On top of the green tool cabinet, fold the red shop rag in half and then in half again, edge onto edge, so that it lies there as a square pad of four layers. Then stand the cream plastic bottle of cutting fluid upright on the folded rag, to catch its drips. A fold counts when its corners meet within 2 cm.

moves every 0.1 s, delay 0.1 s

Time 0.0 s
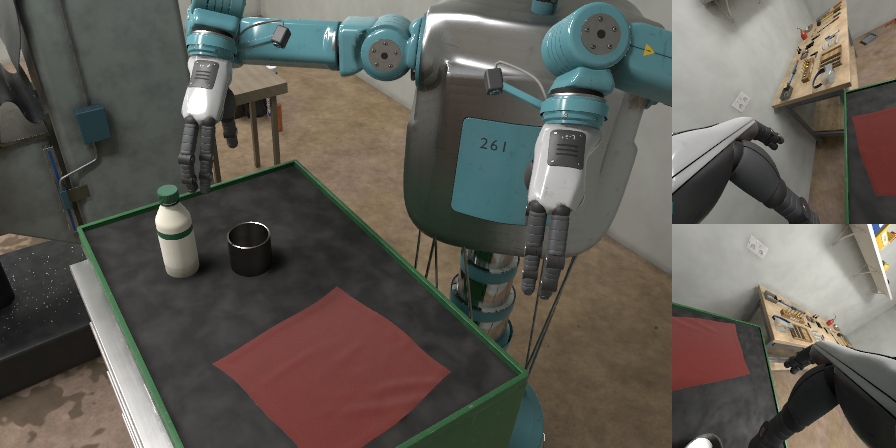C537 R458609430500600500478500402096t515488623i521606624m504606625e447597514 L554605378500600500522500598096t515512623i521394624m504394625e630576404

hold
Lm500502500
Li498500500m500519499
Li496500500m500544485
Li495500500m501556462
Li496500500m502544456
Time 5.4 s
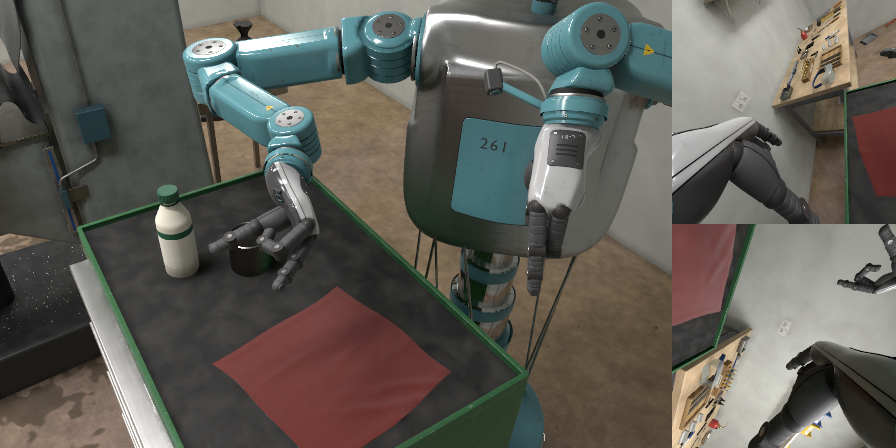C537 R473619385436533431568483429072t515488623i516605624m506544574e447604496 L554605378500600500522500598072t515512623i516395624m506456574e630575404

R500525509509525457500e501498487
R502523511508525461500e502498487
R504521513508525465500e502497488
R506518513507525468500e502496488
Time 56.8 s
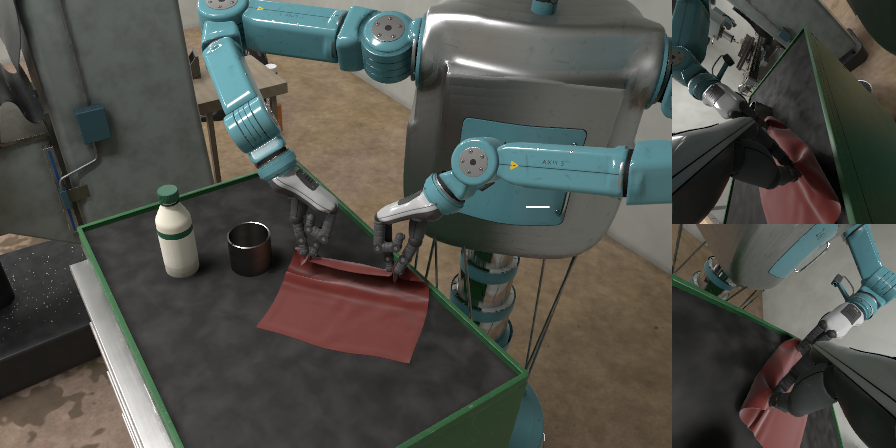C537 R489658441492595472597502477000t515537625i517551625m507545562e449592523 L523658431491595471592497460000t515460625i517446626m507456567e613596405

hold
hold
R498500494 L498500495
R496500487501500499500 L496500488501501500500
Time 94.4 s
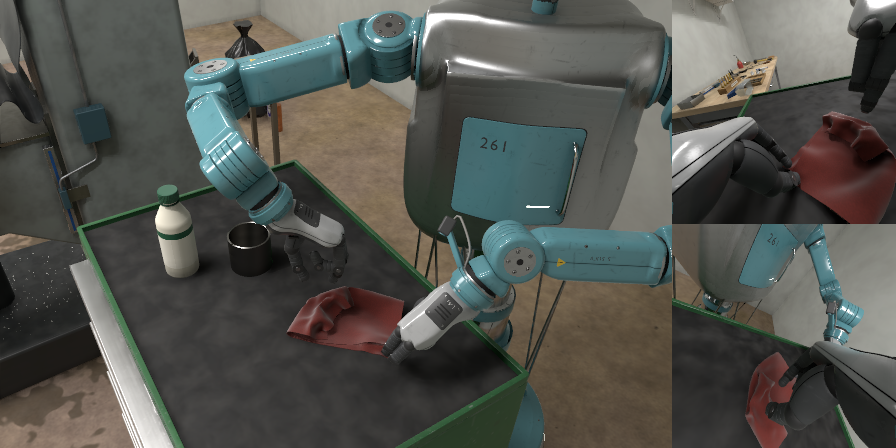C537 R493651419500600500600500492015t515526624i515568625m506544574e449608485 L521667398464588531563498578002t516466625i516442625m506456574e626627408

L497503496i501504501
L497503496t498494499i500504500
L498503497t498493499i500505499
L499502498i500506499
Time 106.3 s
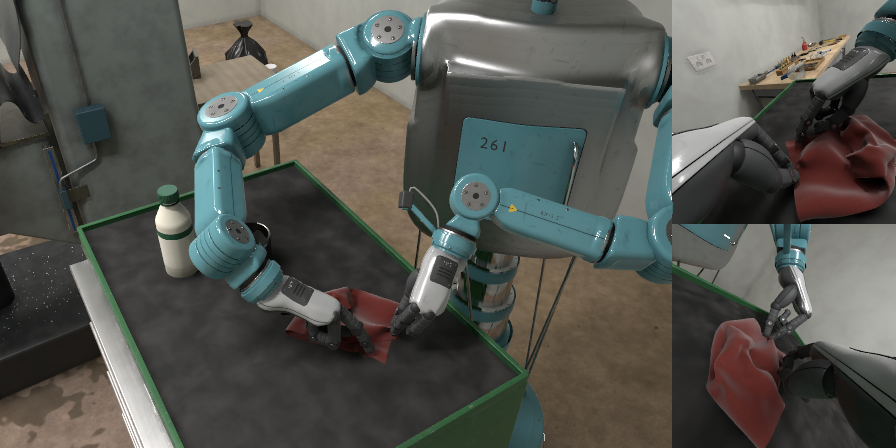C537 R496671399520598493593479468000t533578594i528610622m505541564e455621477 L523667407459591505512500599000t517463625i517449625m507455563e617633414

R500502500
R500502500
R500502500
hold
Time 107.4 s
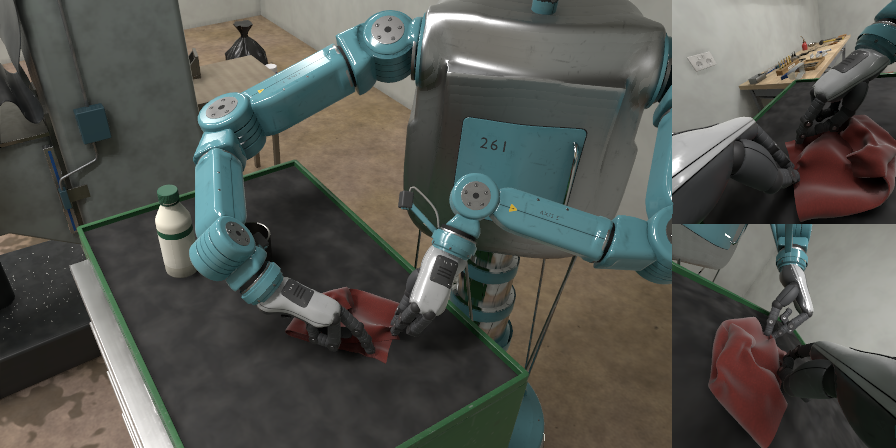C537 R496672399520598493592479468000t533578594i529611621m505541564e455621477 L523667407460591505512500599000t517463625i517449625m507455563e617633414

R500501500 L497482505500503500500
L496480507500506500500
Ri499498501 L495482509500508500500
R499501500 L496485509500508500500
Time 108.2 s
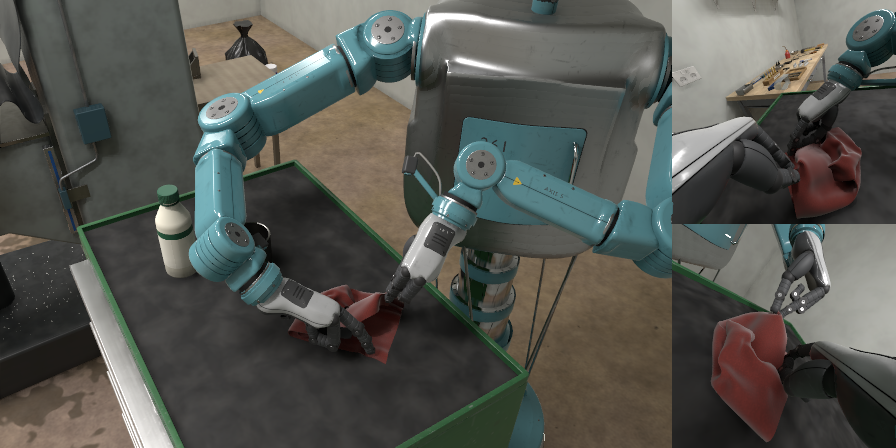C537 R496672399520598493592479468000t533578594i529611621m505541564e456621477 L520655412461591510526500597000t517463625i517449625m507455563e615628412

hold
hold
Ri500496501
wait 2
Ri500496502 L499502495500501500500
L498504490500502500500e504497497
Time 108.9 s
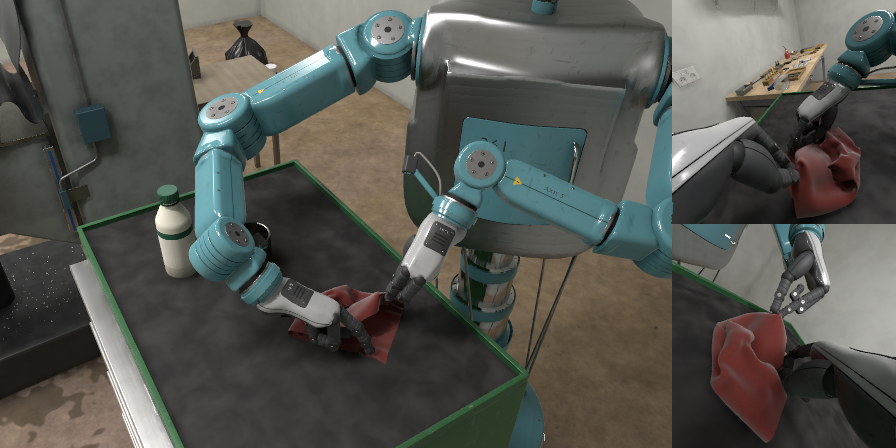C537 R496672399520598493592478468000t533578594i529610621m505541564e455621477 L520655412461591511526500597000t517463625i517449625m507455563e615628412

L498506486500503500500e506497496
L498507484500504500500e507498497
L498508483500504501500
Ri499495501 L498510484500504501500
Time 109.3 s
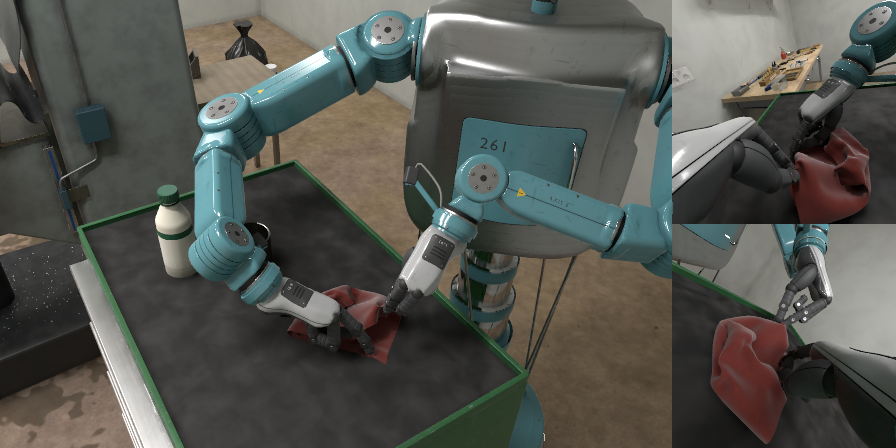C537 R496672399521598493592478468000t533578594i529610622m505541564e455621477 L519657407462591512530500595000t517463625i517449625m507455563e617627411

L498513485500504500500
L498513487500503500500
L499512490
Ri500496501 L499511494
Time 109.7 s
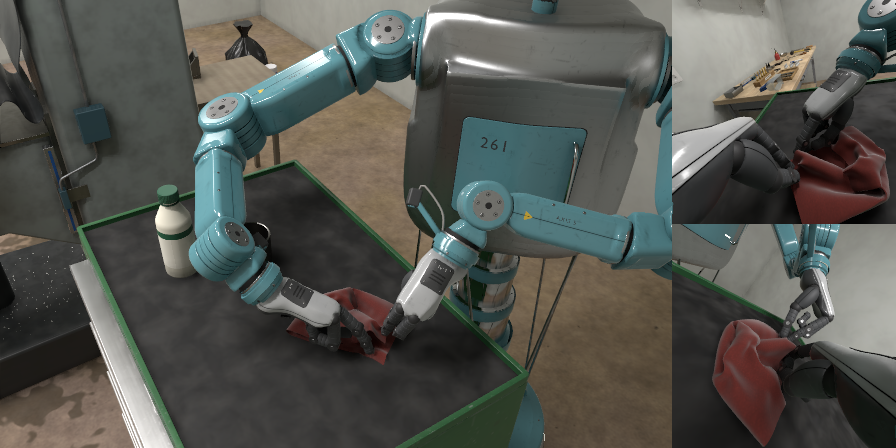C537 R496672399520598493592478468000t533578594i529609621m505541564e456621477 L519662401462591515535500594000t517463625i517449625m507455563e619628411

L499509497
L499506499
L500503500
Ri500497502
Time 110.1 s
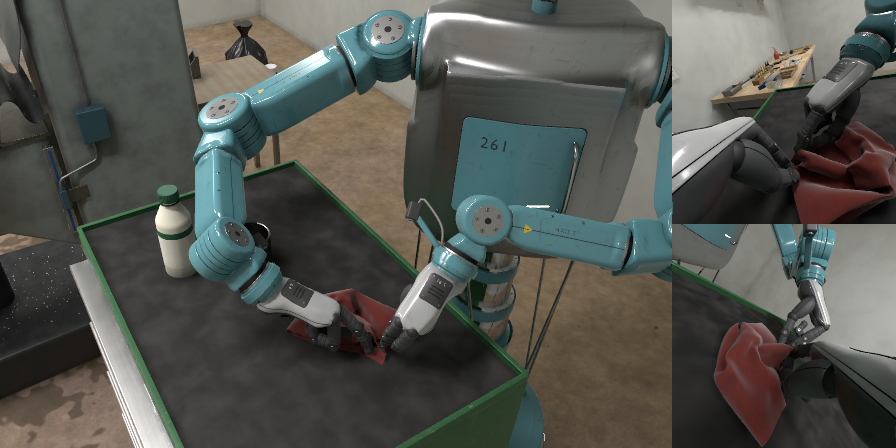C537 R496672399520598493592478468000t533578594i529609621m505541564e456621477 L518666399462591515535500594000t517463625i517449625m507455563e619630412

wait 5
Ri500497501
hold
Ri500497500
hold
hold
R500502500
Ri499497501
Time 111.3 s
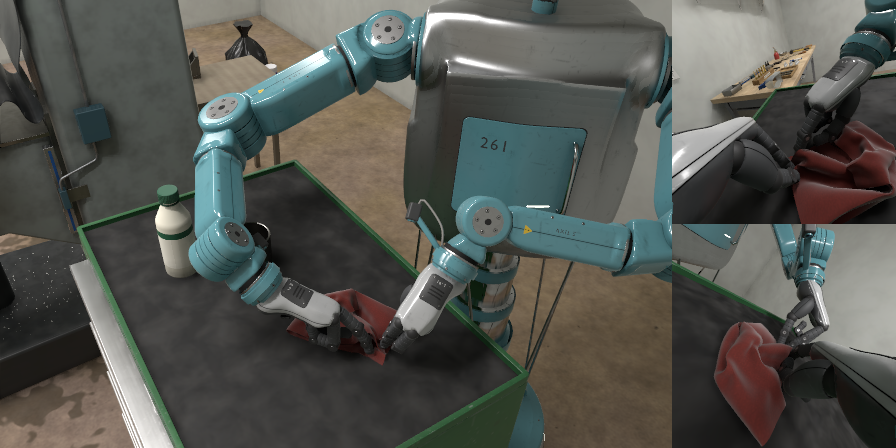C537 R496672399520598493592478468000t533578594i529610621m505541564e456621477 L518666399462591515535500594000t517463625i517449625m507455563e619630412

hold
hold
Ri500497502
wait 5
R500502500
hold
Ri499498501
hold
hold
hold
hold
Ri500497500 L500502500
L500504500
L500505500
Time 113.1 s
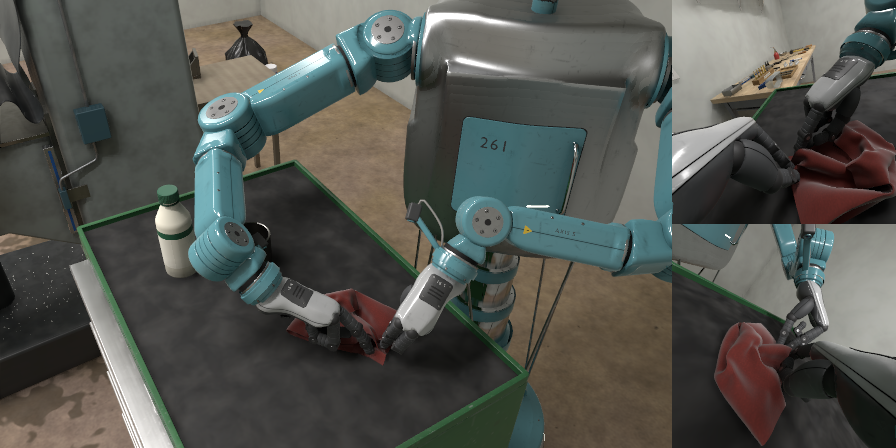C537 R496672399520598493592478468000t533578594i528610621m505541564e456621477 L518666399462591515535500594000t517463625i517449625m507455563e619630412

hold
L500503500
hold
Ri500497502
hold
R499502500
hold
R500500500500500500500
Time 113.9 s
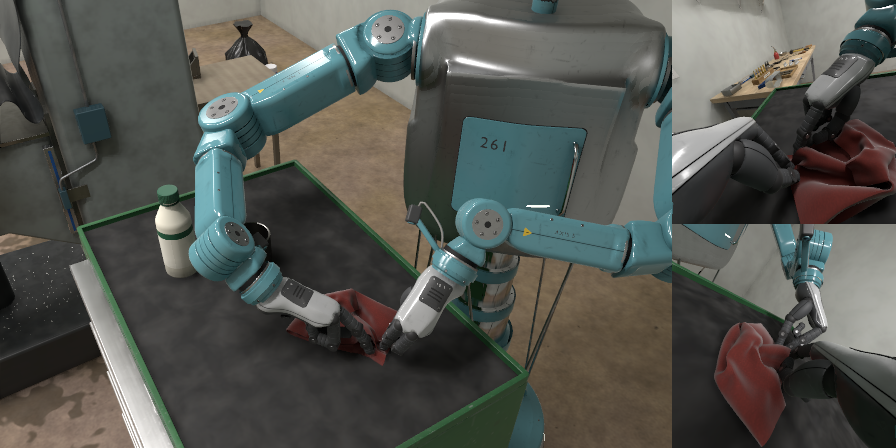C537 R496672399520598493592478468000t533578594i529610621m505541564e456621477 L518667399461591515535500594000t517463625i517450625m507455563e619630412

R499495500501500501500
R498489500501500503500
R499480505502499505500i501500500
R501472511502499506500i500502499
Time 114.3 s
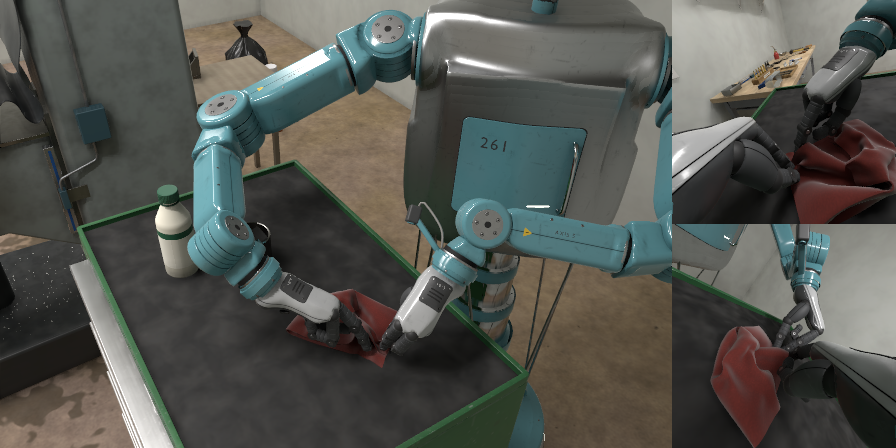C537 R496669400518598494593481468000t533578594i529607623m505541564e455620477 L518667399461591515535500594000t517463625i517450625m507455563e619630412

R506474519502499506500
R513482527502498506500
R519495530503497506500
R522505527503498506500
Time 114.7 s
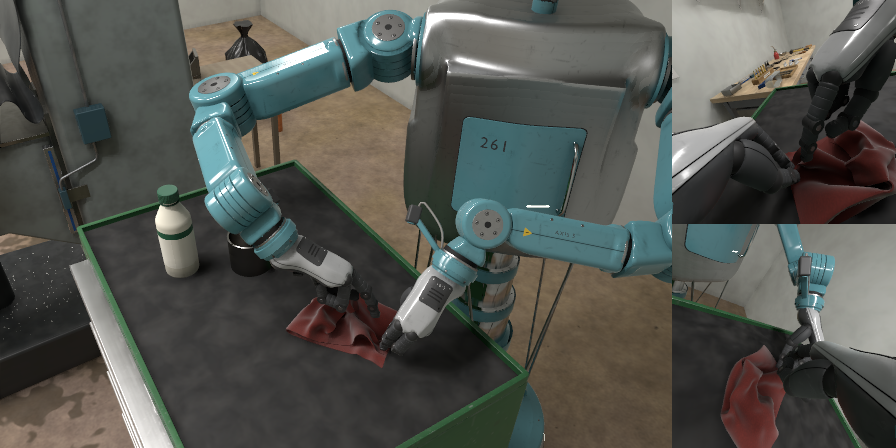C537 R499659409509600497595491470000t533578594i529609622m505541564e452614482 L518667399461591515535500594000t517463625i517450625m507455563e619630412

R519513519502499505500
R511518511
R505518504501500501500
R501514501
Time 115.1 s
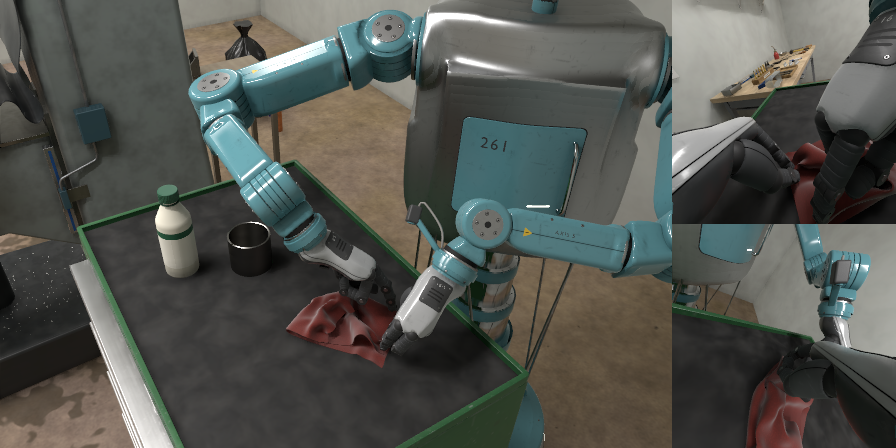C537 R505665416502600499596497471000t533578594i529609622m505541564e451614485 L518667399461591515535500594000t517463625i517450625m507455563e619630412

R500508500
hold
hold
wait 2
R500502500
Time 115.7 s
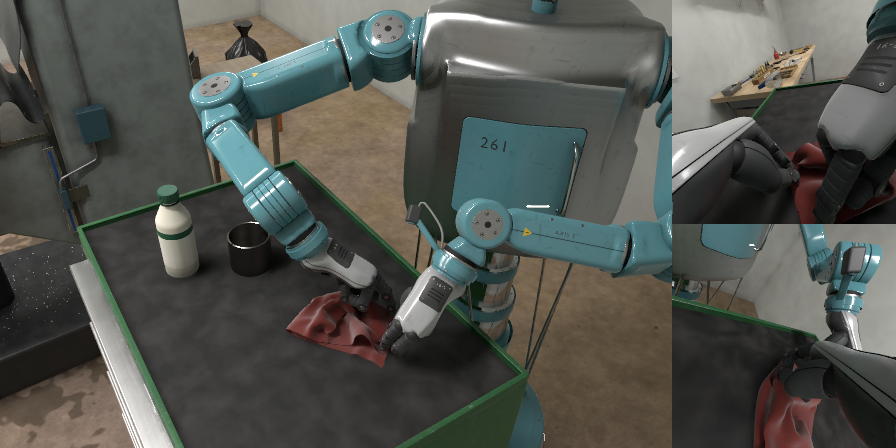C537 R506668416502600500596498471000t533578594i529609622m505541564e451616485 L518667399461591515535500594000t517463625i517450625m507455563e619630412

hold
R500503500
hold
hold
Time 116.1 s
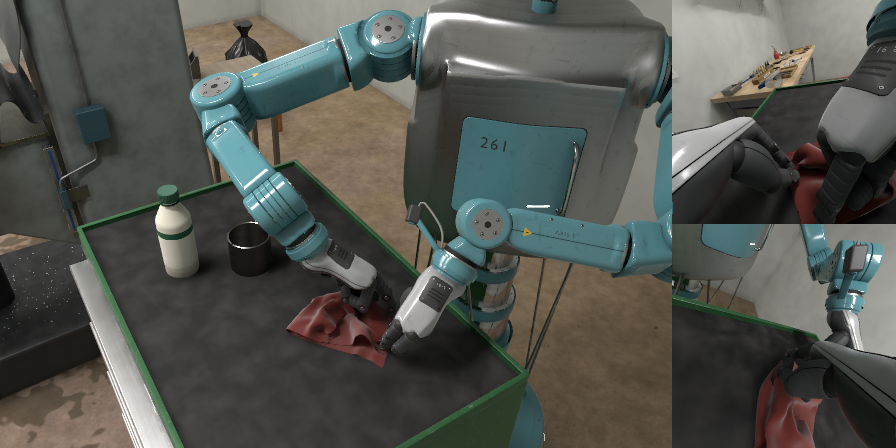C537 R506668417502600500596498471000t533578594i529610621m505541564e451616485 L518667399461591515535500594000t517463625i517450625m507455563e619630412

hold
L500503499t499488496i502511496
L500503498501499499500t499496498i501502499m500501504
L500503497502497499500t499507499i499487501m500500507
Ri501500500 L500503496502496499500t498513499i498479501m500501510
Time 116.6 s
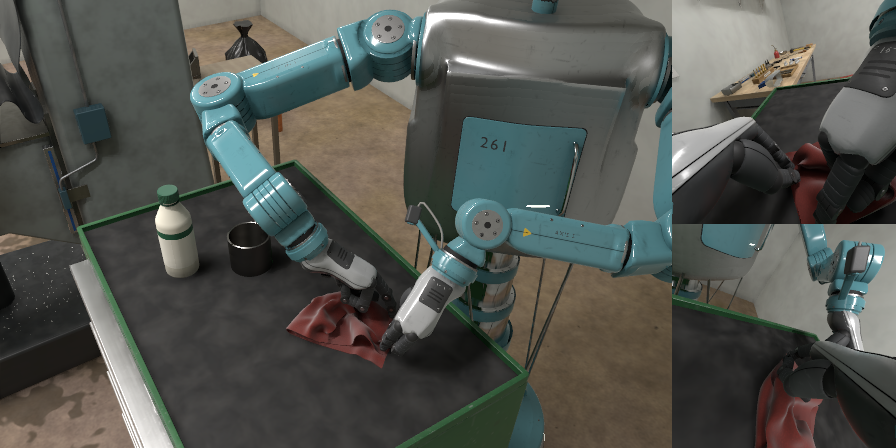C537 R506669417503600500596497471000t533578594i528610621m505541564e451616485 L518667399462591515534499594000t517464625i517450625m507456564e619630412

L500503495502496499500t498514500i498476500m500501508
L500503495502496499500t498513500i498478498
L500503495501496499500t499510500i498482498
L500503496501497499500t499504500i498486499
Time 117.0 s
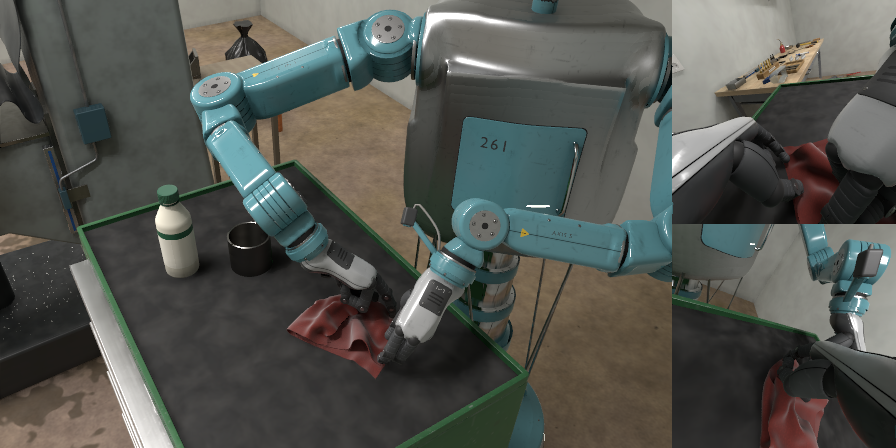C537 R506669417503600500596497471000t533578594i529610621m505541564e451616485 L518667397461591515529496596020t515478624i516430624m507457574e618630412

L500503497500497499500t500501500i499488500
Ri500499500 L500502496500497499500t500492500i500499502
L500502497500497499500t501488499i501507502m500500498
Lt501486498i501511501m500500497
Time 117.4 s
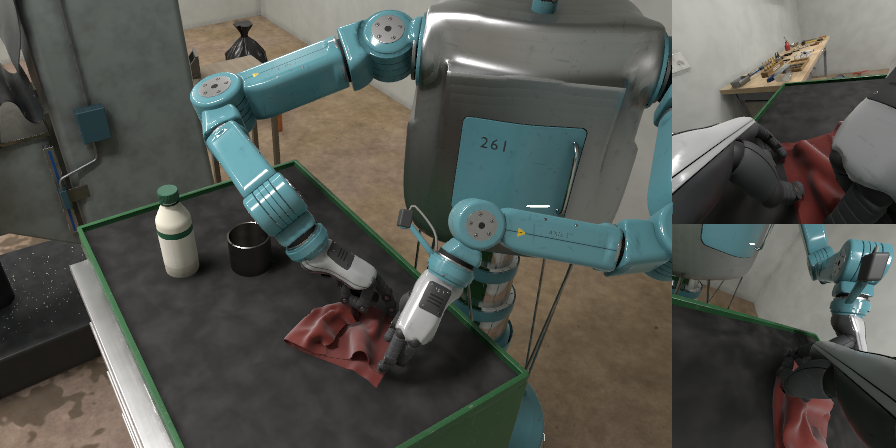C537 R506669417502600500596498471000t533578594i529610621m505541564e451616485 L518667396461591514525496597022t515477624i515424624m507457574e616630413

Ri500499501 L501503499m500500497
Lt500494499i500506499m500500497
L500503500501500500500t500498500i500502500m500500497
Lt499501501i499499500m500500497
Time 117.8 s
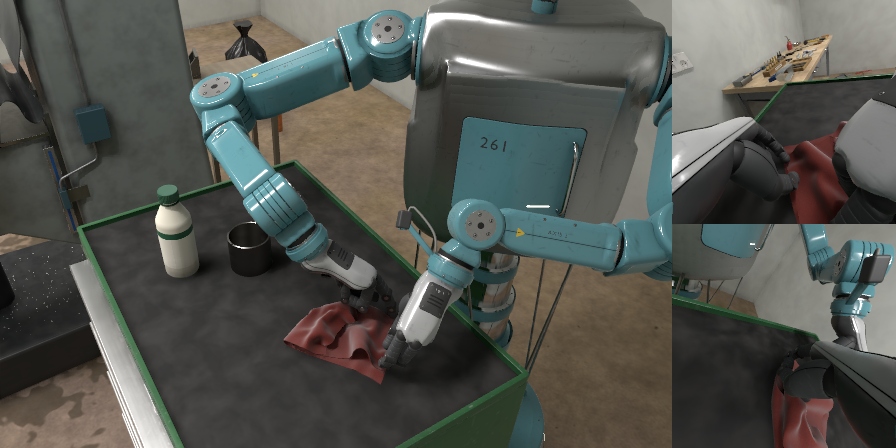C537 R506669417503600500596497471000t533578594i529610621m505541564e451616485 L518667396461591513524496597005t516466622i516434624m507457570e616630413

Lt499502501i499498501m500500497
R500500500i499499500 L500501501t499503501i499497501m500499498
R500497500 L501499500m500499500
R499492499 L501496500m500500502
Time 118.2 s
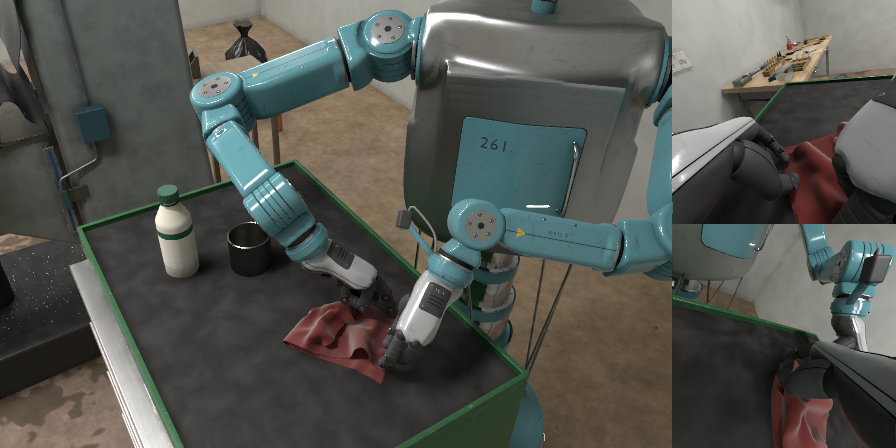C537 R506668417503600500596498471000t533578594i529610622m505541564e451616485 L518667396461591514524496597008t515467623i516433625m507456567e616630413

R497486498 L500492500m500500504
R495483497i501501500 L499490500t500505501i500500501m499500507
R494487496 L500492500t500509501i500497501
R494492495 Li500497500m500500503
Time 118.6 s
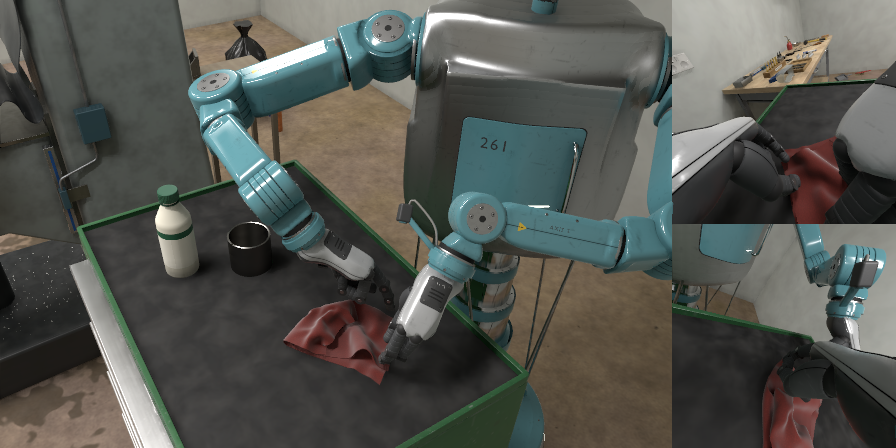C537 R504663416502600500596498471000t533578594i529610622m505541564e451614485 L518664396461591514524495597012t515470624i515431626m506457572e616629412

L500499499m500500501
hold
hold
R495497502 L496496495503504499500
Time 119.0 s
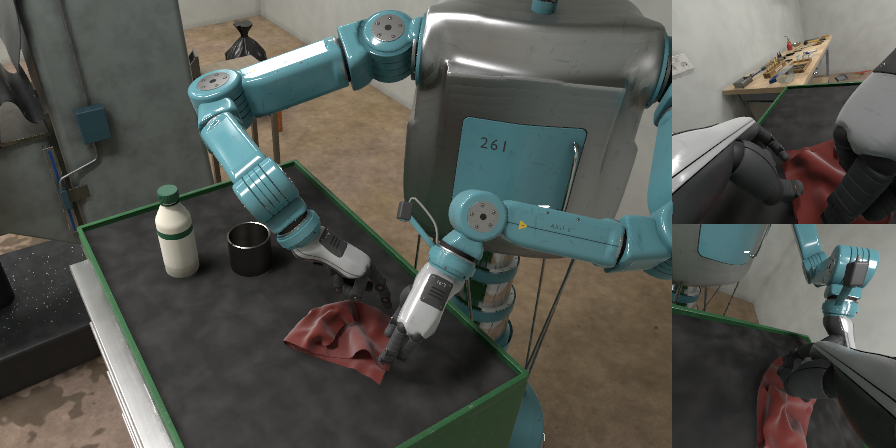C537 R503661415502600500596498471000t533578594i529610622m505541564e451614484 L518663396461591514524495597020t515477625i515429625m506456574e616629412

R489494503 L491493491507507498500e492483495
R486493503 L486496492509508498500e488478495
R487493504 L485503495508508498500e486481498
R487493504 L488508499505505499500e489489500
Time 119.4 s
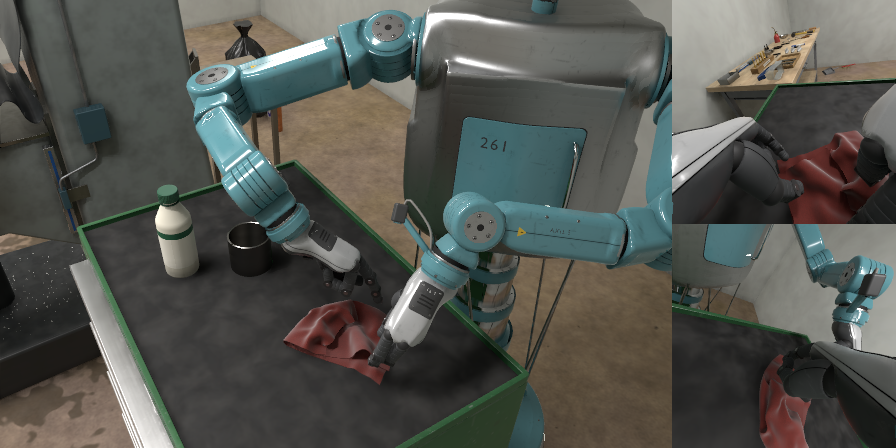C537 R499659416502600500596498471000t533578594i529610622m505541564e450612486 L514662393466590526533485593020t515477625i515428625m506457574e613623411

R488493504 L493508504e494495501
R492496502 L498506508e499497500
L501502510e502497498
L503501510e504497497
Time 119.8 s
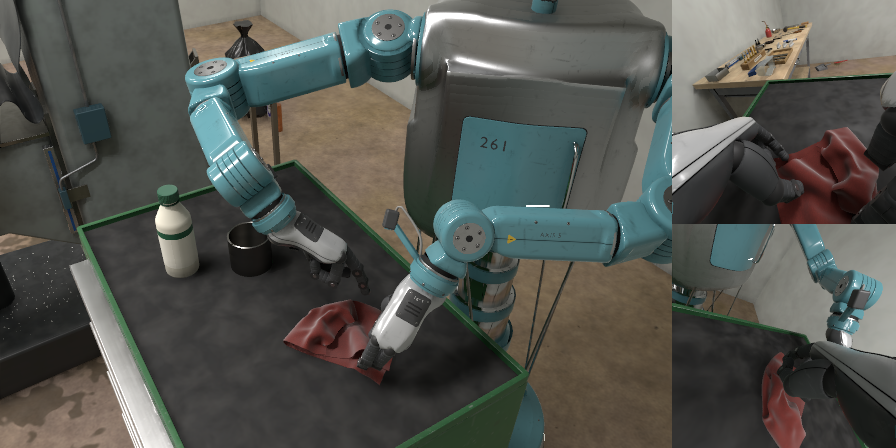C537 R494657417502600500596498471000t533578594i529610622m505541564e449610489 L512665396467590530536482592020t515477625i515428625m506457574e610619411

L503501510e504496497
L504501509
L505501507
L506500504
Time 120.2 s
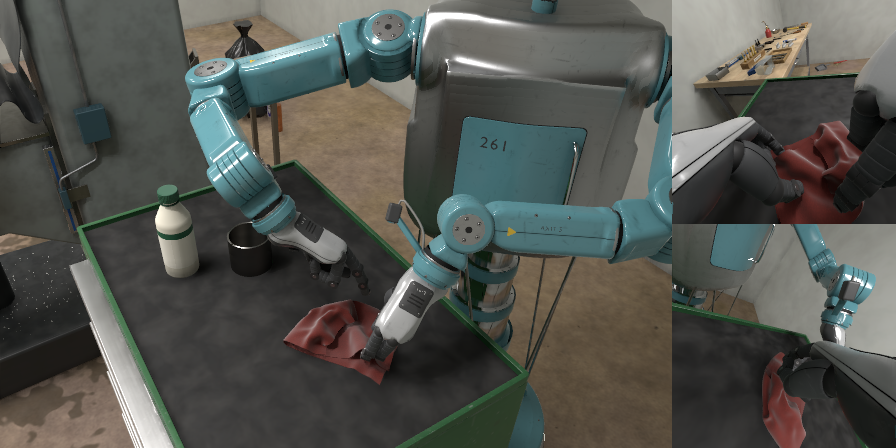C537 R494657417502600500596498471000t533578594i529610622m505541564e449610489 L513665399467590530535483592020t515477625i515428625m506457574e611618410

R500500500 L507500501
L508500498
L509500497
L508500497
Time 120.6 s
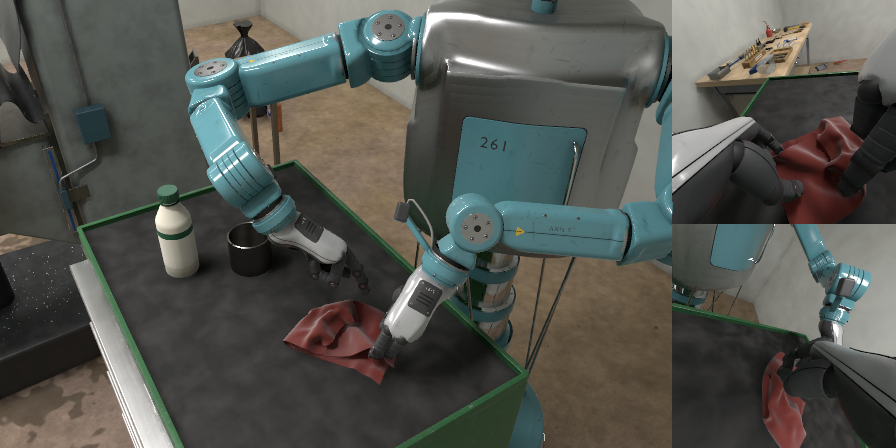C537 R494657417502600500596498471000t533578594i529610622m505541564e449610489 L516665400467590530535483592020t515477625i515428625m506457574e614619409

L507500496
L504500498
hold
hold
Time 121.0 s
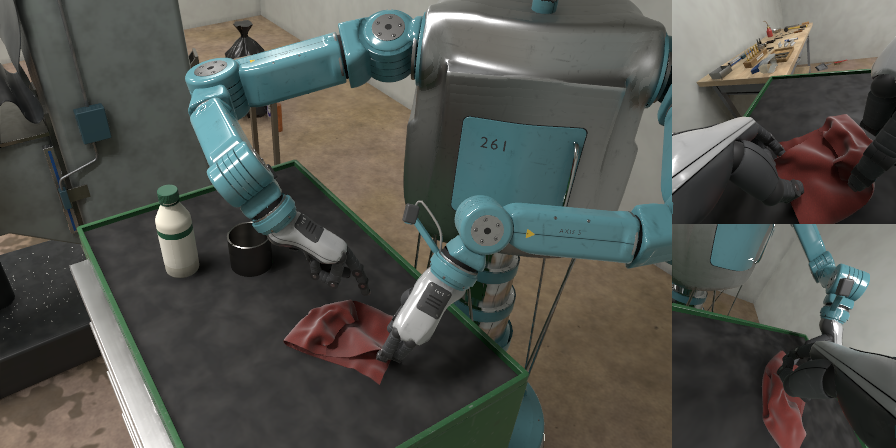C537 R494657417502600500596498471000t533578594i529610622m505541564e449610489 L519665399467590530536482592020t515477625i515428625m506457574e617619408

hold
L502500499t500493500i499504500
L503500499
L503500498i500504500
L503500498t500495500i500505500
L502500497t500495500i500505500
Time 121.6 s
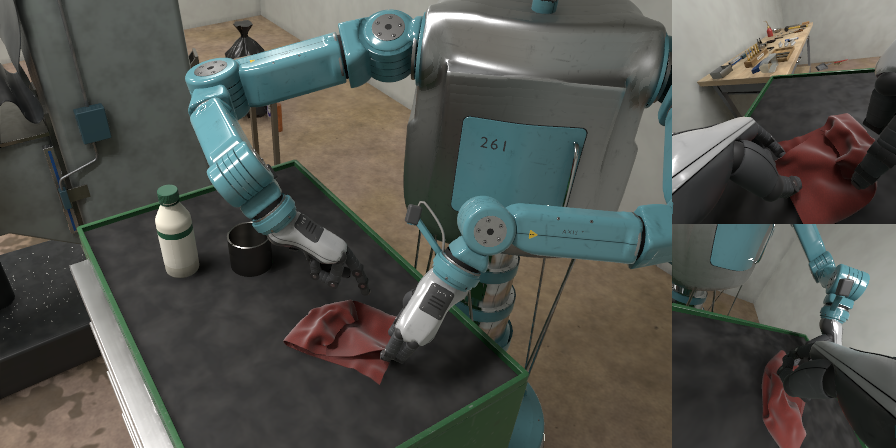C537 R494657417502600500596498471000t533578594i529610622m505541564e449610489 L520665398467590530535482592012t515471625i515432625m506457574e618619408

L500501497t500495500i500505500
L499501497t500495500i500505500
L499500498t500495500i501505500
L499500497t500495500i501505500
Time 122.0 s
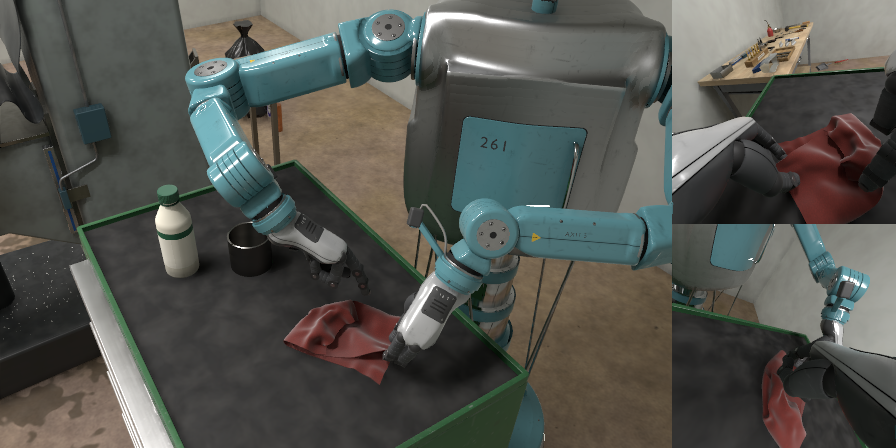C537 R494657417502600500596498471000t533578594i529610622m505541564e449610489 L520665397467590530535482592004t515466625i515437625m506457574e618619408

L498500497t500495500i501505500
L498500497t500495500i500505500
Lt500495500i500505500
Lt500494500i501505500
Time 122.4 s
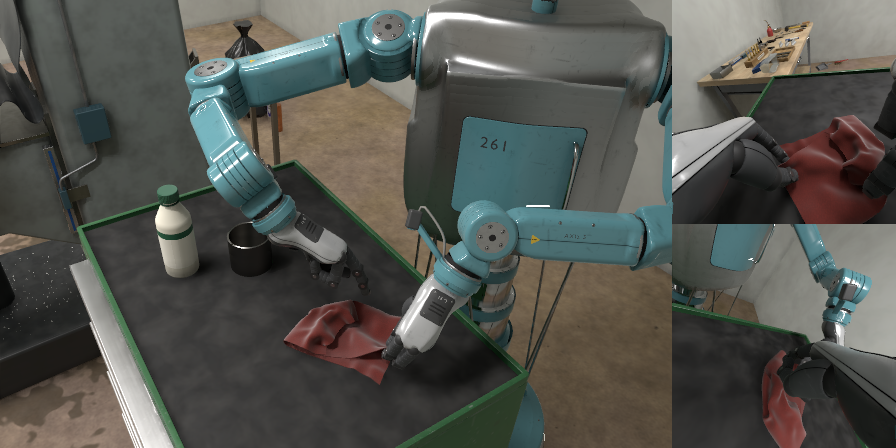C537 R494657417502600500596498471000t533578594i529610622m505541564e449610489 L519665396467590530536482592000t515460625i516443626m506457574e618619408

L500500499i501506500
Lt500494499i501507499
Li501508498
Lt500491498
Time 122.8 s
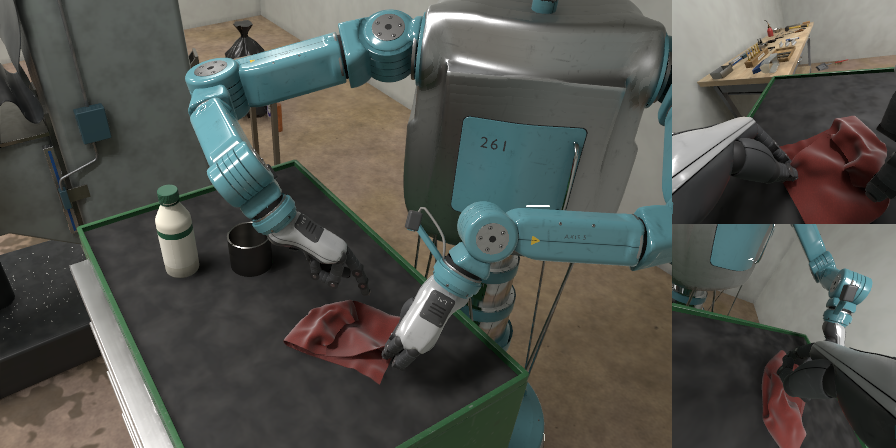C537 R494657417502600500596498471000t533578594i529610622m505541564e449610489 L519665395467590530536482592000t515459626i516445627m506457574e618619408

Lt500487496i501510497m500500498
Lt501483495i502514495m500500497
Li502515495m500500497
R500500499 Lm500500497
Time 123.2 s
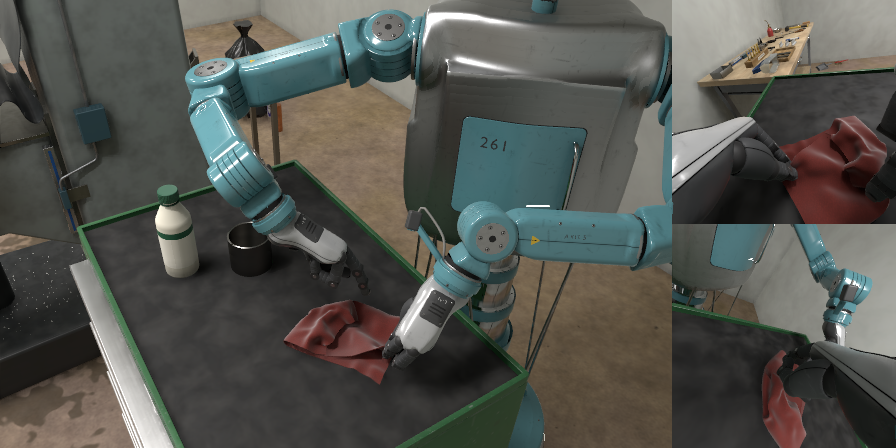C537 R494657417502600500596498471000t533578594i529610622m505541564e449610489 L519665395467590530536482592000t515458626i516445626m506456573e618619408

R497499494500501501500 L500499500t501484495m500500497
R494499487500502502500 L499497501m500500497
R492499477500503502500 L499494501m500500497
R491500469500504501500 L500492502m500500497
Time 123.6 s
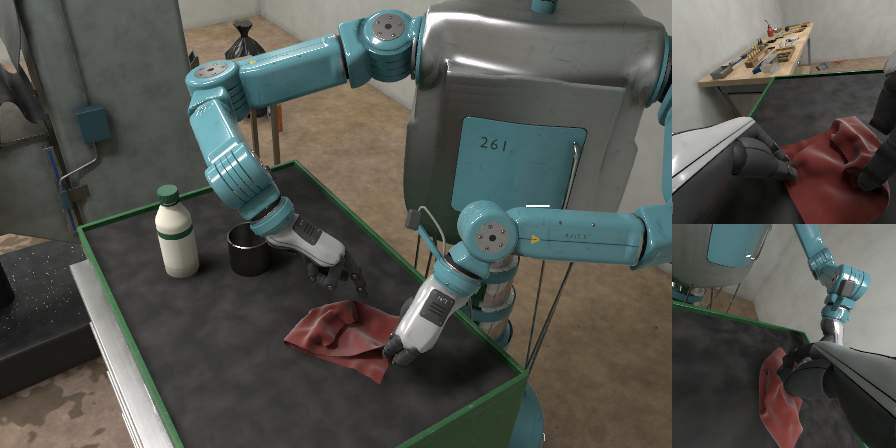C537 R493657414501600500595499470000t533578594i529610622m505541564e449611487 L519665395467590530535482592000t515458626i516445626m506456569e618619408

R491502466500505500500 L501490503m500500497
R494505466500505500500 L502490504m500500497
R498509470500504500500 L501490505m500500497e501492497
R503512475499503501500 L501491505m500500497
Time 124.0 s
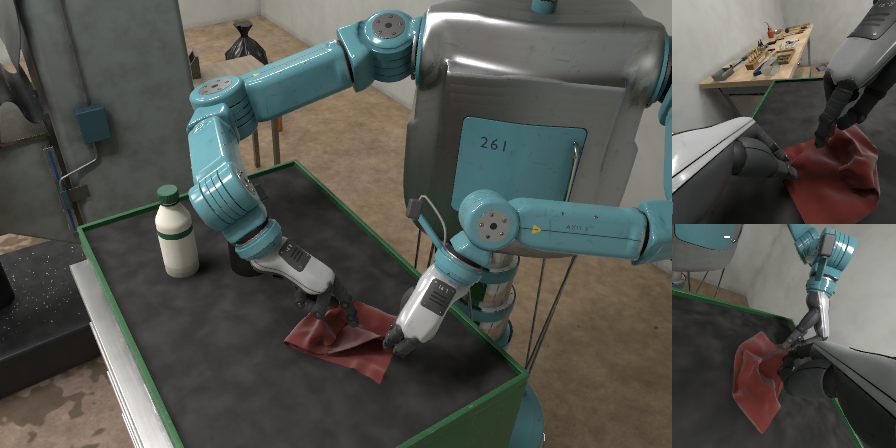C537 R490658401501600500593500464000t533578594i529610622m505541564e454614476 L519661397467590530535483592000t515458626i516445626m506456566e618617407

R508515483 L502491506m500499498
R511516490 L502491507
R510516495500500500500 L502492507
R508514497 L502493507
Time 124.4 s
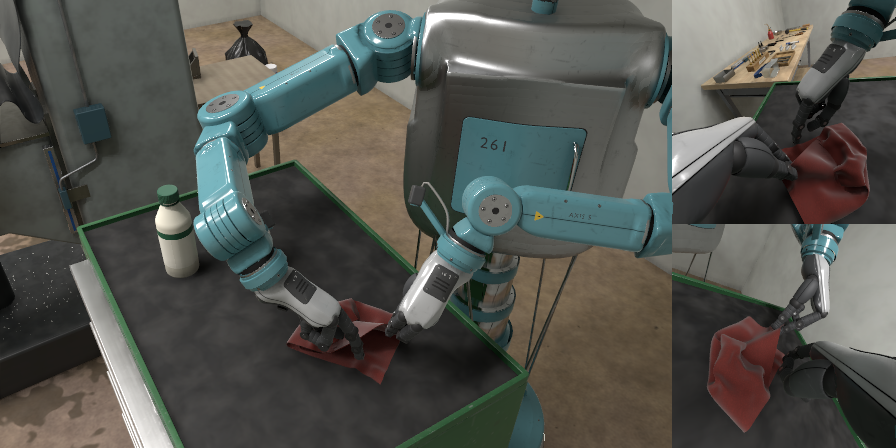C537 R493663393500600500592500461000t533578594i529610622m505541564e458617469 L520657399467590530535483592000t515458626i516445626m506455563e619615406

R505510499 L502495506
R503507500 L502495506
R501504500 L502495506
R500503500 L502494507
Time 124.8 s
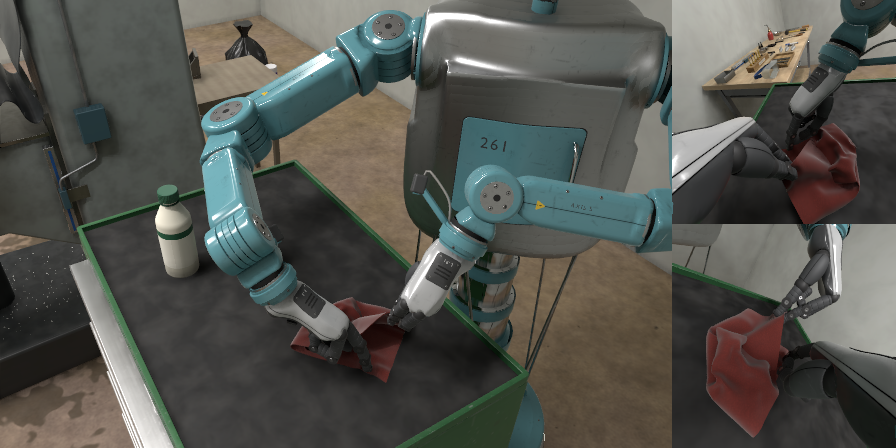C537 R495668392500600500592500461000t533578594i529610622m505541564e459619468 L521654402467590530536482592000t515458626i516445626m506455563e619614406

L503494511
Ri499499500 L504494514
L505495514
L504496514
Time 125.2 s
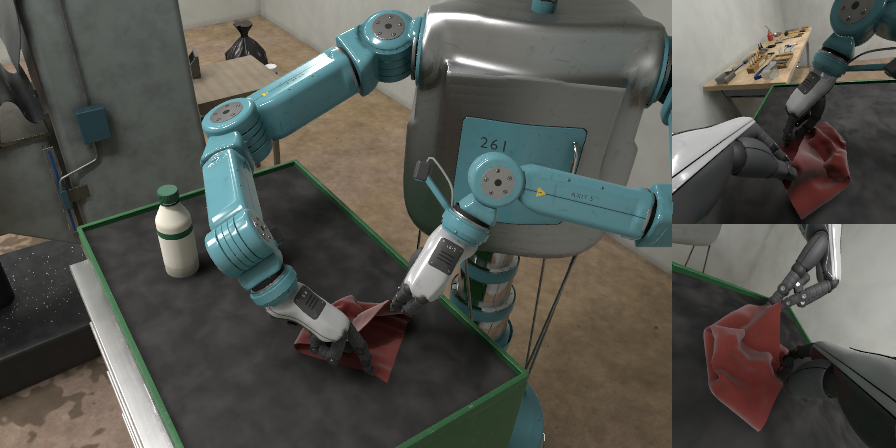C537 R495668392501600500592499461000t533578594i529610621m505541564e459619468 L522652407467590530535483592000t515458626i516445626m506455563e620613405

L503498511
L502499507
L501500503
hold
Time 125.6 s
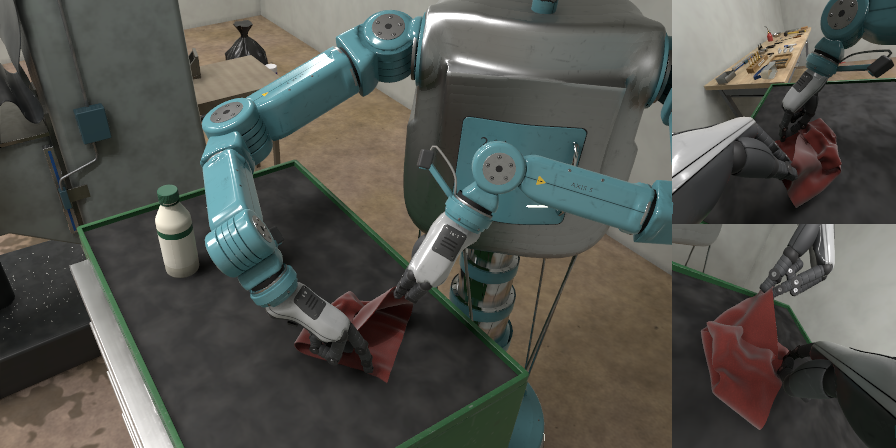C537 R495669392501600500592499461000t533578594i529611621m505541564e459619468 L524651411467590530535483592000t515458626i516445626m506455563e620614405

hold
Ri499498501 L499496498
L498493496
L497491493
L497491490
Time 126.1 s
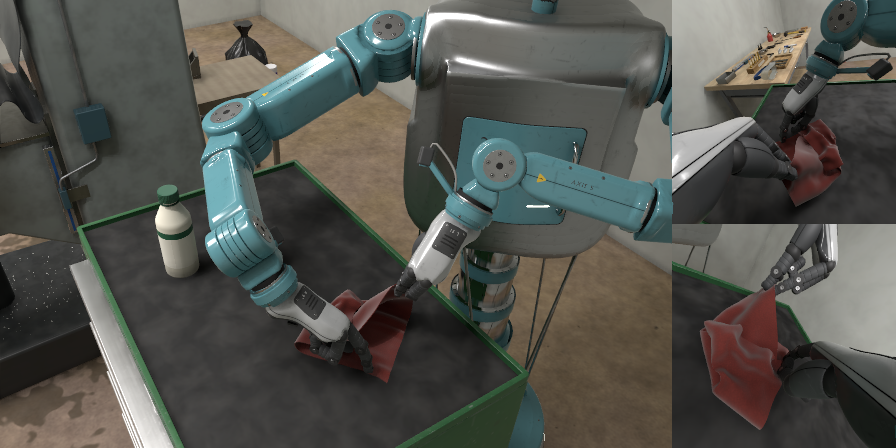C537 R495668392501600500592499461000t533578594i529610621m505541564e459619468 L523649411467590530536483592000t515458626i516445626m506455563e620613405

L496494487e498493499
L495499484e498494499
L495504484
L495507484
